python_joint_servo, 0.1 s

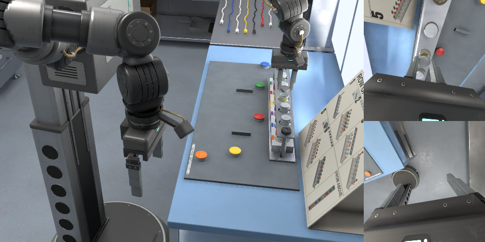R joints -18 125 19 117 -71 27 133, 394 -487 319, 0 0 -100, 0 -100 0, 110. L joints 104 17 -123 75 -65 20 -113, 619 208 158, 0 0 -100, -99 -14 0, 29. Torso joints 812. Base. Camera 651 -1112 915, -23 78 -58, 96 28 0
right.servo_j([-0.318, 2.173, 0.325, 2.049, -1.239, 0.474, 2.326])
right.gripper.move(0.110)
left.servo_j([1.813, 0.288, -2.144, 1.310, -1.138, 0.349, -1.966])
left.gripper.move(0.029)
torso.move(0.812)
base.move(0.000, 0.000, 0.000)

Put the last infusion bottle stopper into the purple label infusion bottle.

right.servo_j([-0.319, 2.174, 0.325, 2.049, -1.239, 0.474, 2.327])
left.servo_j([1.797, 0.284, -2.146, 1.301, -1.129, 0.341, -1.967])
left.gripper.move(0.020)
